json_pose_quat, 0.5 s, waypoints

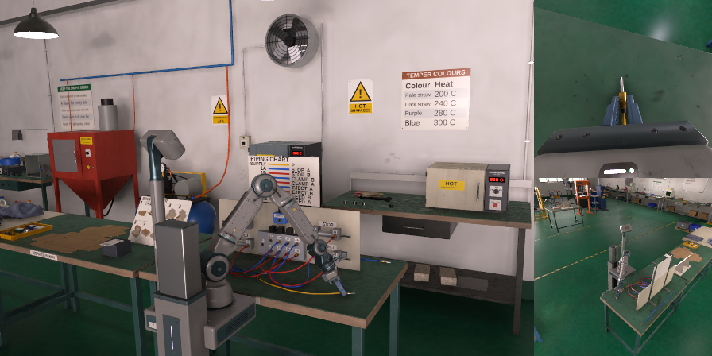R 400 -430 837, 19 -46 -87, -92 -39 0, 14. Base. Camera -1316 -1062 1625, 85 50 -16, 50 -87 -3
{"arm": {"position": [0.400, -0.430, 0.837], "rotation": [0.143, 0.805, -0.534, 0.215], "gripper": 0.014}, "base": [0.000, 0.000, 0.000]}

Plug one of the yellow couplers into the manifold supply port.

{"arm": {"position": [0.385, -0.491, 1.000], "rotation": [0.150, 0.787, -0.560, 0.210], "gripper": 0.000}}
